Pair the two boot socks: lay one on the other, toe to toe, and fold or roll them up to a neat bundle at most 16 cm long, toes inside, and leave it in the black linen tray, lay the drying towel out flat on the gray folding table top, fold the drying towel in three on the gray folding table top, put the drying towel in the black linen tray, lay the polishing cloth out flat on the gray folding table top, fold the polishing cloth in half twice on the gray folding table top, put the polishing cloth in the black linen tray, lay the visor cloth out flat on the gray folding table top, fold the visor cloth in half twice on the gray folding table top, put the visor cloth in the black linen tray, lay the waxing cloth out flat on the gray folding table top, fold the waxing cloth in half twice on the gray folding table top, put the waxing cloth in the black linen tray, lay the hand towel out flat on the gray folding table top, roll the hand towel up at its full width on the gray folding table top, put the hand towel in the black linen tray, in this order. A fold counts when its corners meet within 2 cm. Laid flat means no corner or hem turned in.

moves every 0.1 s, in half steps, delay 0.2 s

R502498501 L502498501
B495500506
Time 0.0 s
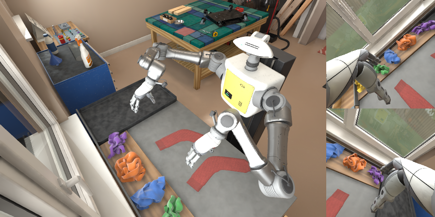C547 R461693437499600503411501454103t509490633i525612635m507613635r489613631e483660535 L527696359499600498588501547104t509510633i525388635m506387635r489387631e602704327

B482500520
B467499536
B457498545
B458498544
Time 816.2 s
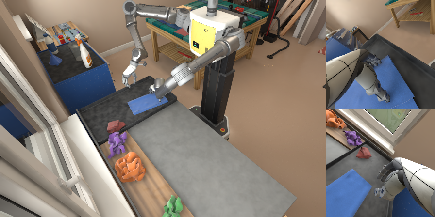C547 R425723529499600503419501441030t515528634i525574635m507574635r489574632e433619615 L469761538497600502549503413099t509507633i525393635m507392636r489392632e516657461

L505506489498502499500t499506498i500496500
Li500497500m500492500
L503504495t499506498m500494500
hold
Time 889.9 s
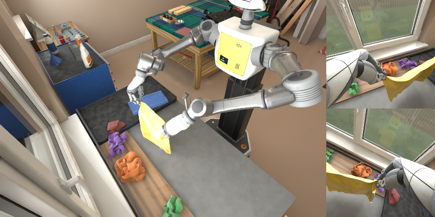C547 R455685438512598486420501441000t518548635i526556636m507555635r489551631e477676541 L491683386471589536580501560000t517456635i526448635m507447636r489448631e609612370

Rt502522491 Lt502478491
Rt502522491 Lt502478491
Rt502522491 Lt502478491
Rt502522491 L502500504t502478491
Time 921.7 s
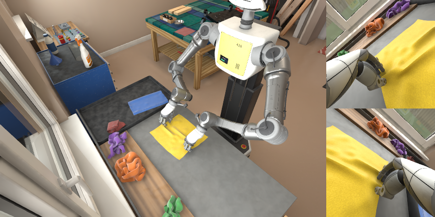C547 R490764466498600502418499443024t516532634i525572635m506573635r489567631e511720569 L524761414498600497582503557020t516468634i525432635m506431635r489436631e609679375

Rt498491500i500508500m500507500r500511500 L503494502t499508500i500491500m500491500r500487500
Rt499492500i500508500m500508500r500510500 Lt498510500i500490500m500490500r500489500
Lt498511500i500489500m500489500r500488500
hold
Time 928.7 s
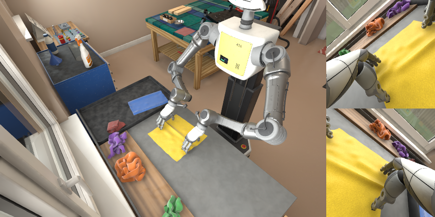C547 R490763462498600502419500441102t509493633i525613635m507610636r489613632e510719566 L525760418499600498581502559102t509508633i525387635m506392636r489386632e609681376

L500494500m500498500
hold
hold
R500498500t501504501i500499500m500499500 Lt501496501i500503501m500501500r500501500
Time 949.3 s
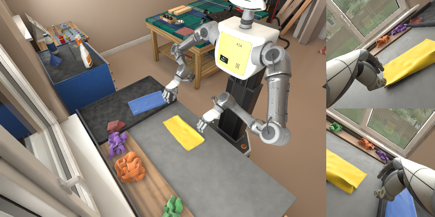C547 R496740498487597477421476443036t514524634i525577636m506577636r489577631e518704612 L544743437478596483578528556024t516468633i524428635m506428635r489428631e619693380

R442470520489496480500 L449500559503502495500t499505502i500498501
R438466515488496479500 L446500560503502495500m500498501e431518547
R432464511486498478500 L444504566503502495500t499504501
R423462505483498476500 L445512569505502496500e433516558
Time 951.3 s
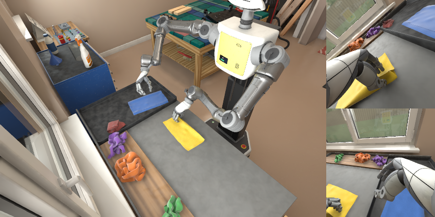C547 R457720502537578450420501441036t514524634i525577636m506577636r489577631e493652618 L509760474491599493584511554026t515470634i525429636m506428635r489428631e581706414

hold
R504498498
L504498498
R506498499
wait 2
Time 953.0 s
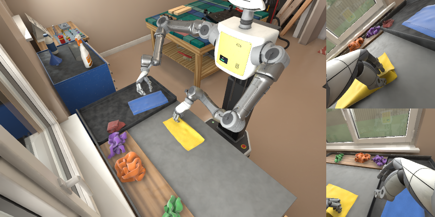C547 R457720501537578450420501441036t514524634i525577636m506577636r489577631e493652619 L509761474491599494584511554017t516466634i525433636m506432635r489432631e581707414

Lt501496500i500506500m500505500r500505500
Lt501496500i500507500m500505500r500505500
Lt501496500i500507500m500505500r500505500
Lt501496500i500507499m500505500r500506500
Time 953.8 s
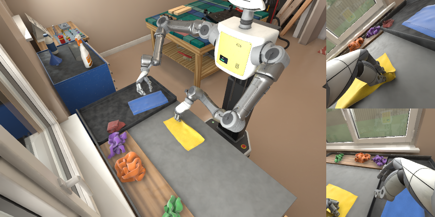C547 R457720501537578450420501441036t514524634i525577636m506577636r489577631e493652619 L509761474491599494584511554000t517460635i526445636m507442636r489444632e581707414

Lt501489497i498506498m500504497
Lt502484495i498508497m500504497
Lt502484496
Lt502485495
Lt502485495r500501499
Lt502485495i497508497
Lt502484495
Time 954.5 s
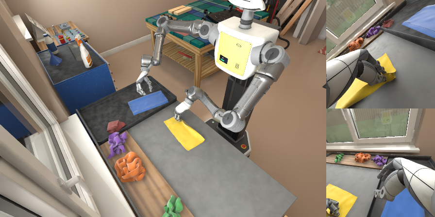C547 R457720501537578450420501441036t514524634i525577636m506577636r489577631e493652619 L509761474491599494584511553000t517460635i526445636m507443636r489448631e581707414

Lt503478492i496512495m499508496
Lt503475491i496513495
Lt503475491
Lt503475491
Lt503475490
Lt503475490i497513494
Lt503475490
Lt503476490
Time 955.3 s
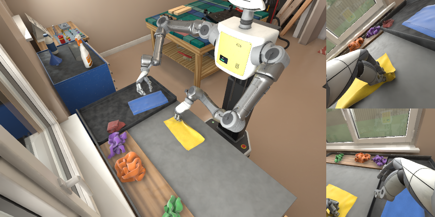C547 R457720501537578450420501441036t514524634i525577636m506577636r489577631e493652619 L509760474491599494584511554000t517459635i524445636m507443636r489448631e581707414

L503494500t503476491
L503486500t503476491
L503474500t503476491
L501464496t503476491e489484492
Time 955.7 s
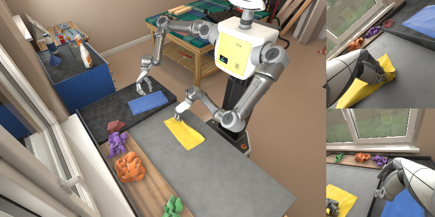C547 R457720501537578450420501441036t514524634i525577636m506577636r489577631e493652619 L509760474491599494584511554000t517459635i524444636m508443636r489448631e581707414

L500456493500498500500t503476491
L500454490t503476491
L499454492t503476491
L495452489t503476491e485478490
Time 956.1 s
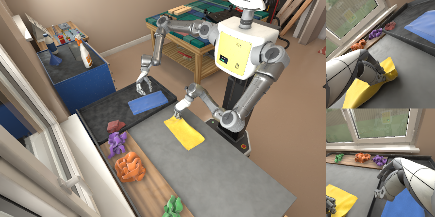C547 R457720501537578450420501441036t514524634i525577636m506577636r489577631e493652619 L509752473491599494583511554000t517458635i524444636m508443636r489449631e580704412

L492450487t503476491
L492448487500498500500t503476491
L493446485t503476491
L494444484501498498500t503477491e484474489
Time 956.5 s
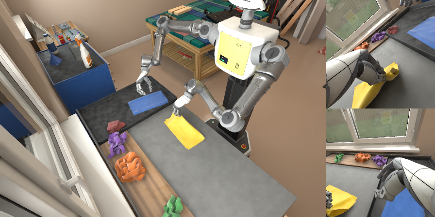C547 R457720501537578450420501441036t514524634i525577636m506577636r489577631e493652619 L507742471491599494583511554000t517458635i524444636m508443636r489449631e578700410

L491444482500498497500t503477491
L486440478501498498500t503476491
L482438473501496498500t503477491
L480436469t503476491e484462484
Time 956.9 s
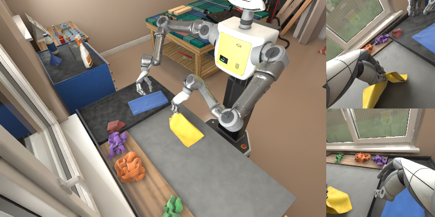C547 R457720501537578450420501441036t514524634i525577636m506577636r489577631e493652619 L505731467493600494582510556000t517458635i524444636m507443636r489449631e575695407

L480436469t503477491
L480436469500498500500t503477491
L480438466t503477491
L477434462501498498500t503476491e485456483
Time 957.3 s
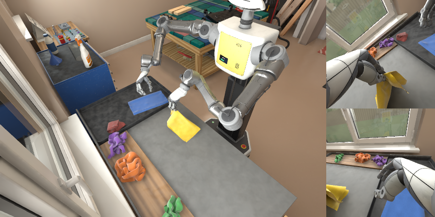C547 R457720501537578450420501441036t514524634i525577636m506577636r489577631e493652619 L501718461493600495582509557000t517458635i524444636m507443636r489449631e573688404

L476434464501496498500t503477491
L477436467t503477491
L477440467t503477491e487446481
L477444467501500498500t503477491e487426474
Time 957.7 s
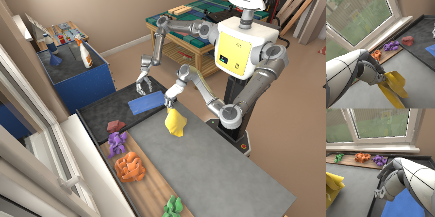C547 R457720501537578450420501441036t514524634i525577636m506577636r489577631e493652619 L495704453495600495580507559000t517458635i524444636m507443636r489449631e570680400

L475442466t503477491
L472444466501500498500t503477491
L471444465502500497500t503477491
L469444464t503477491
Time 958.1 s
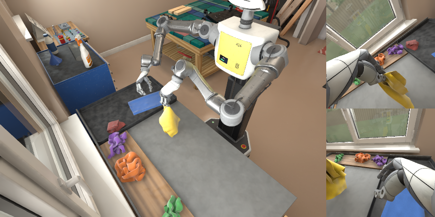C547 R457720501537578450420501441036t514524634i525577636m506577636r489577631e493652619 L490693446496600496580506559000t517458635i524444636m507443636r489449631e568668395

L469446464501500498500t503477491e493456493
L469448464501500498500t503477491
L472454466t503477491
L479464474t503477491
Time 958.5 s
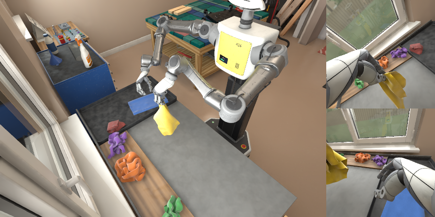C547 R457720501537578450420501441036t514524634i525577636m506577636r489577631e493652619 L482681439498600497581503559000t517458635i524444636m507443636r489449631e566659394

L488476482502500501500t503477491
Lt503477491
L501498498500500500500t503477491
Lt503477491
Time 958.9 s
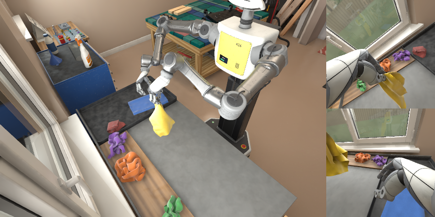C547 R457720502537578450420501441036t514524634i525577636m506577636r489577631e493652619 L478675434499600498580502559000t517458635i524444636m507443636r489449631e565654393

L504498501t503477491
Lt503477491
Lt503477491
Lt503477491
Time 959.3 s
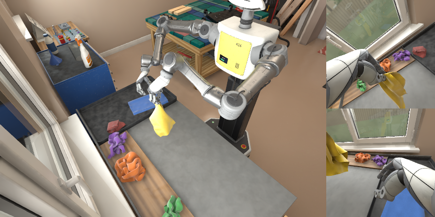C547 R457720502538578450420501441036t514524634i525577636m506577636r489577631e493652619 L478675434499600498580502559000t517458635i524444636m507443636r489449631e565654394

Lt503477491
Lt503477491
Lt503477491
Lt503477491
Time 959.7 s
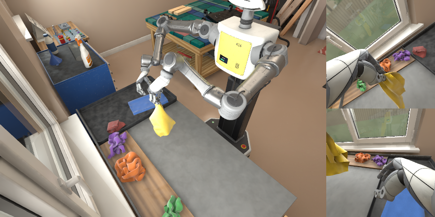C547 R457720501537578450420501441036t514524634i525577636m506577636r489577631e493652619 L478675434499600498580502559000t517458635i524444636m507443636r489449631e565654393

Lt503477491
Lt503477491
Lt503477491
Lt503477491
Lt503477491
Lt503477491
Lt503477491
Lt503477491
Lt503477491
Lt503477491
R506496492t500503501i500496500m500497500r500497500 Lt503477491
R512490472497500498500t500502500i500498499m500499499r500496500 Lt503477491
R521482449492500494500t501513497i499492498m500496498r500497500 Lt503477491
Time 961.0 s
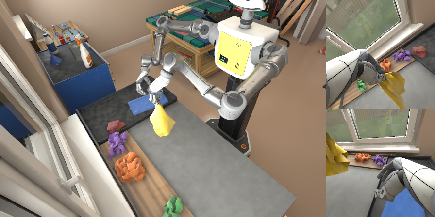C547 R457720501537578450420501441036t514524634i525577636m506577636r489577631e493652619 L478675434499600498580502559000t517458635i524444636m507443636r489449631e565654393

R528472425489500492500t500502500i500498500m500498500 Lt503477491
R533470411487500491500t500508499i500496500m500498500 Lt503477491
R535470408484500491500t501514496i499492498m500496499 Lt503477491
R535474412482500490500t500498500i500501500m500501500 Lt503477491
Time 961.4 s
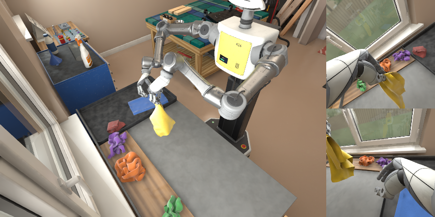C547 R462716489541573445420501440025t515531633i525571635m506573635r489573631e492658615 L478675434499600498580502559000t517458635i524444636m507443636r489449631e565654393

R533478421484500489500t499493502i500504501m500501501 Lt503477491
R531482427484502489500t498489503 Lt503477491
R529486430484502489500 Lt503477491
R527490436484500491500 Lt503477491
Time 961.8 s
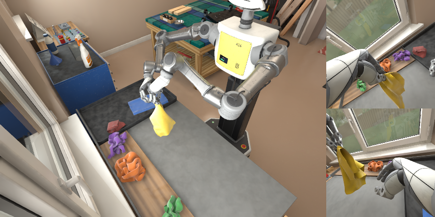C547 R469711471547563438420501440025t515531634i525571635m506573635r489573631e489672605 L478675434499600498580502559000t517458635i524444636m507443636r489449631e565654393

R526492442484500491500e500548454 Lt503477491
R527494448485500490500 Lt503477491
R526496452484500489500 Lt503477491
R525498457485502490500 Lt503477491
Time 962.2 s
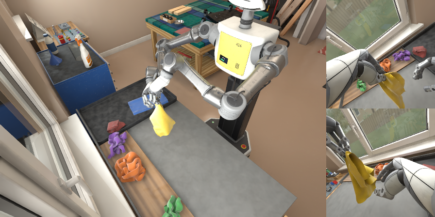C547 R474709457551552431420500440027t515529634i525572635m506573635r489573631e490685595 L478675434499600498580502559000t517458635i524444636m507443636r489449631e565654394

R525502464 Lt503477491
R526504467 Lt503477491
R525508468 Lt503477491
R522512472 Lt503477491
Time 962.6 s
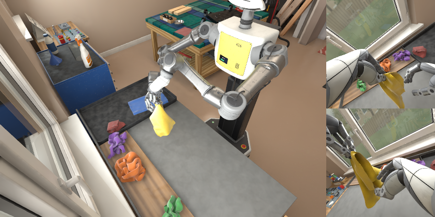C547 R479708449554543428420501441027t515529634i525572635m506573635r489573631e492695588 L478675434499600498580502559000t517458635i524444636m507443636r489449631e565654394

R520516475 Lt503477491
R517516480 Lt503477491
R514514488 Lt503477491
R510508492 Lt503477491
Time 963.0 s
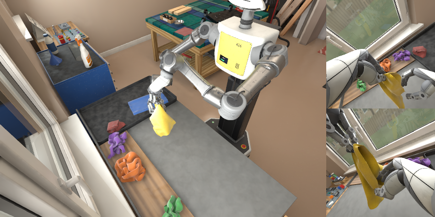C547 R483712443554543427419501441027t515529634i525572635m506573635r489573631e495701582 L478675434499600498580502559000t517458635i524444636m507443636r489449631e565654394

R505504496 Lt503477491
Lt503477491
Lt503477491
Lt503477491
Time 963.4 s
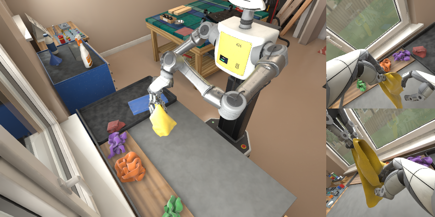C547 R484714441554543427419500441027t515529634i525572635m506573635r489573631e497704580 L478675434499600498580502559000t517458635i524444636m507443636r489449631e565654394

Lt503477491
Lt503477491
Lt503477491
Lt503477491
Lt503477491
Lt503477491r500502499
Lt503477491
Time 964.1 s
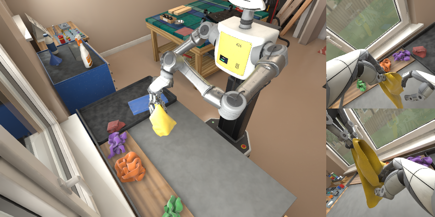C547 R484714442554543427419500441027t515529634i525572635m506573635r489573631e497704580 L478675434499600498580502559000t517458635i524444636m507443636r489449631e565654394

Lt503477491
Lt503477491
Lt503477491
Lt503477491
Lt503477491
Lt503477491
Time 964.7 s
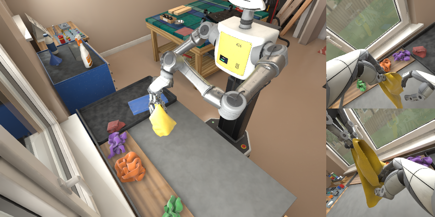C547 R484714442554543427419500441027t515529634i525572635m506573635r489573631e497704580 L478675434499600498580502559000t517458635i524444636m507443636r489451630e565654394

Lt503477491
Lt503477491
Lt503477491
Lt503477491
R507494497 Lt503477491
R508492496 Lt503477491
R508492496 Lt503477491
Lt503477491
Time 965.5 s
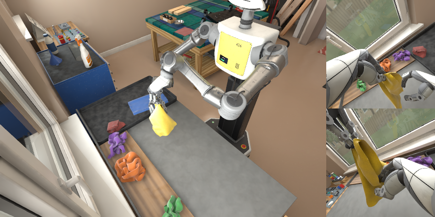C547 R485713441554543427419500441027t515529634i525572635m506573635r489573631e497704580 L478675434499600498580502559000t517458635i524444636m507443636r489451630e565654394

Lt503477491
Lt503477491
Lt503477491
Rt501504500i500496500m500496500r500497500 Lt503477491
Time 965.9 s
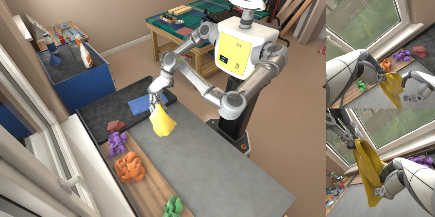C547 R485713441553543427419501441027t515529634i525572635m506573635r489573631e497704579 L478675434499600498580502559000t517458635i524444636m507443636r489451630e565654394

Rt501505500i500495500m500495500r500495500 Lt503477491
Rt501505500i500495500m500495500r500495500 Lt503477491
Rt501504500i500495500m500495500r500495500 Lt503477491
Rt501504500i500495500m500495500r500495500 Lt503477491
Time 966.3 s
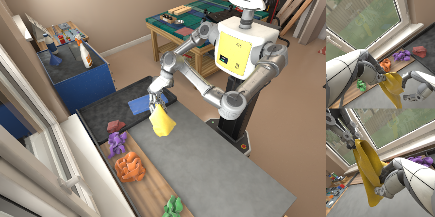C547 R485713441554543427419500441020t516533634i525568636m506569635r489570631e497704579 L478675434499600498580502559000t517458635i524444636m507443636r489451630e565654394

Rt501504500i500494500m500495500r500495500 Lt503477491
Rt501504500i500494500m500495500r500495500 Lt503477491
Rt501504500i500494500m500495500r500495500 Lt503477491
Rt501504500i500494500m500495500r500495500 Lt503477491
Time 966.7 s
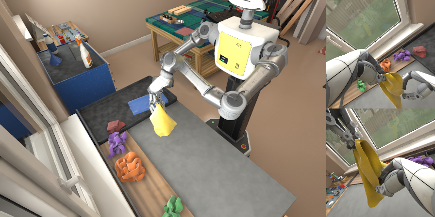C547 R485713441554543427419500441009t516537634i525562636m506563636r489564631e497704579 L478675434499600498580502559000t517458635i524444636m507443636r489451630e565654394

Rt501504500i500494499m500494499r500495500 Lt503477491
Rt501504500i500494499m500494500r500495500 Lt503477491
Rt501504500i500495499m500495500r500495500 Lt503477491
Rt501505500m500495500r500495500 Lt503477491
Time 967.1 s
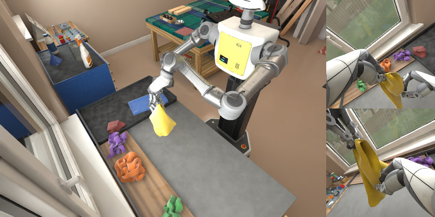C547 R485713441554543427419500441000t517542634i525555636m506557635r489558631e497704579 L478675434499600498580502559000t517458635i524444636m507443636r489451630e565654394

Rt501507500r500496500 Lt503477491
Rt501504499m500499499 Lt503477491
Rt501510497i498494498m500497499 Lt503477491
Rt502514495i497491497m500495498 Lt503477491
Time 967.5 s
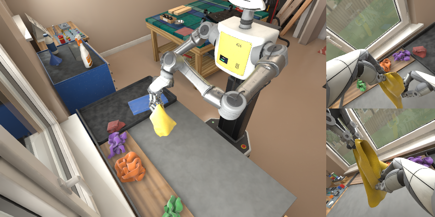C547 R485713441554543427419500441000t517542636i526554636m506553636r489552632e497704579 L478675434499600498580502559000t517458635i524444636m507443636r489451630e565654394

Rt502515495 Lt503477491
Rt502515495 Lt503477491
Rt502514495 Lt503477491
Rt502514495 Lt503477491
Rt502514495 Lt503477491
Rt502514496 Lt503477491
Rt502519493i497489495m500495497 Lt503477491
Rt503524491i497487494m499494496 Lt503477491
Rt503524490 Lt503477491
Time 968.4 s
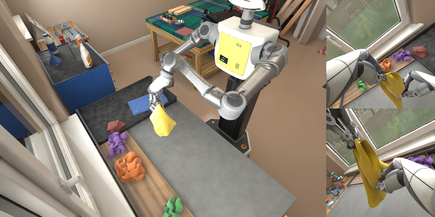C547 R485713441554543427419501441000t517543635i525554636m506551636r489551632e497704579 L478675434499600498580502559000t517458635i524444636m507443636r489451630e565654394

Rt503523491 Lt503477491
Rt502522491m500494497 Lt503477491
Rt502522491 Lt503477491
Rt502522491 Lt503477491
R502498501t502522491i494488495 L504500498t503477491
R498490503503500502500t502522491 L507504493t503477491
